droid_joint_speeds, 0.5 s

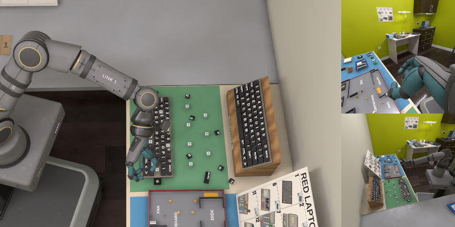R joints -64 44 -59 94 -23 68 167, 519 -18 211, 59 -46 -67, -61 -79 0, 15, tips 14 19 90, 14 57 91, 5 36 62. Torso joints 530. Base. Camera 634 -398 1443, -7 43 -90, 97 25 4

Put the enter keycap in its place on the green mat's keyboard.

[-0.25, 0.59, -0.08, -0.06, 0.43, -0.65, -0.24, 0.81, 0.000, -0.005, 0.004, 0.000, 0.010, 0.004, 0.000, 0.000, 0.005, 0.000, 0.000, 0.000, 0.000]
